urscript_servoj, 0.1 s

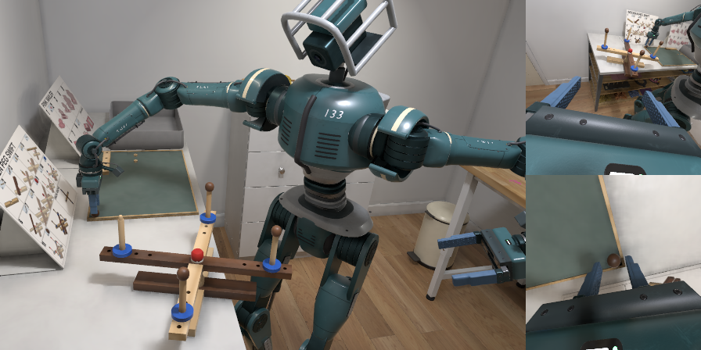R joints 66 74 -96 66 -84 62 -152, 399 -587 47, -1 0 -100, 61 79 0, 42. L joints 89 136 -101 113 -25 77 -97, 209 426 303, 49 -79 -38, -85 -53 0, 110. Torso joints 466. Base. Camera 1011 539 796, -72 -54 -44, -64 76 10
servoj([1.1514, 1.2952, -1.6693, 1.1442, -1.4575, 1.0741, -2.6592]) # right
rq_move(157) # right
servoj([1.5600, 2.3659, -1.7707, 1.9716, -0.4289, 1.3444, -1.6914]) # left
rq_move(0) # left
set_torso([0.466])
set_base([0.000, 0.000, 0.0000])

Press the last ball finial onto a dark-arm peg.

servoj([1.1253, 1.2647, -1.6928, 1.1044, -1.4340, 1.0269, -2.6747]) # right
servoj([1.5609, 2.3657, -1.7735, 1.9711, -0.4299, 1.3436, -1.6935]) # left
